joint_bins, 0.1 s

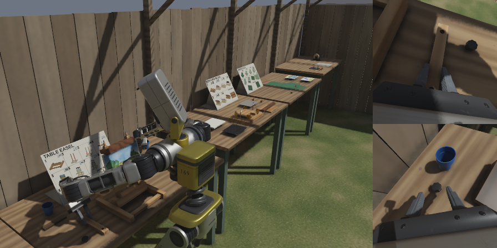R joints 86 26 -122 53 62 -54 -86, 661 -350 58, 46 -45 -76, -70 -71 0, 55. L joints 68 48 -94 73 -81 100 -153, 365 321 18, -60 -2 -80, -3 100 0, 29. Torso joints 369. Base. Camera -760 1025 1036, 55 -75 -38, -81 -59 0

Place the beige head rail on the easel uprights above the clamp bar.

128 128 128 128 128 128 128 128 130 130 129 131 129 130 130 45 128 128 128 128
